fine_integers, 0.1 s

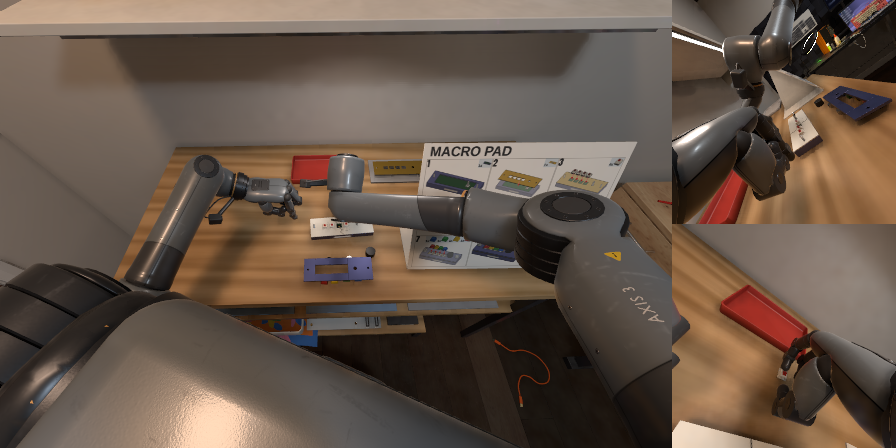R 568 196 26, 0 0 -100, 96 29 0, 10, tips 17 28 107, 26 65 109, 6 44 75, -13 40 66. L 447 281 50, 19 -36 -91, -43 81 -41, 0, tips 23 -43 81, 23 -47 124, 6 -44 75, -13 -41 67. Head 22 56. Camera 116 27 597, 52 21 -83, 37 -93 0
56834,19559,2629,18670,25262,-4,968,1749,2814,10749,2559,6491,10921,560,4372,7487,-1314,4048,6629,44697,28056,4971,-7230,28888,-6139,0,2306,-4325,8072,2344,-4668,12357,560,-4401,7464,-1313,-4060,6692,3824,9779

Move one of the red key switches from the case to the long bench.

56834,19550,2624,18666,25263,-5,955,1741,2734,10730,2559,6476,10944,560,4374,7499,-1324,4047,6640,44684,28021,4989,-7229,28888,-6137,0,2335,-4377,8060,2343,-4756,12352,560,-4364,7518,-1317,-4059,6685,3820,9779
